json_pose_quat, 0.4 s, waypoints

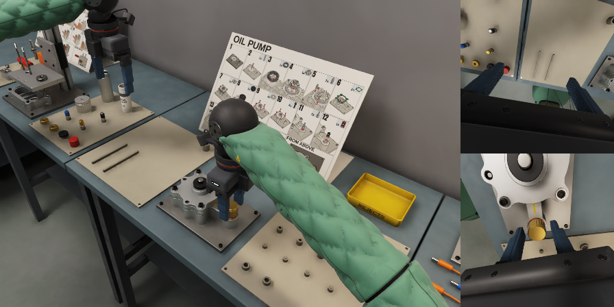R 666 -57 842, 0 -1 -100, 99 10 0, 45. L 699 361 982, -1 0 -100, 0 -100 0, 110. Base. Camera 251 -380 1388, 62 50 -61, 64 -77 3
{"right": {"position": [0.666, -0.057, 0.842], "rotation": [0.006, 0.669, 0.743, -0.003], "gripper": 0.045}, "left": {"position": [0.699, 0.361, 0.982], "rotation": [0.002, -1.000, -0.001, 0.003], "gripper": 0.110}, "base": [0.000, 0.000, 0.000]}

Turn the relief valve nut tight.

{"right": {"position": [0.665, -0.056, 0.843], "rotation": [0.006, 0.593, 0.805, -0.003]}, "left": {"position": [0.698, 0.361, 0.982], "rotation": [0.000, -1.000, -0.002, -0.001]}, "base": [-0.001, 0.000, 0.000]}
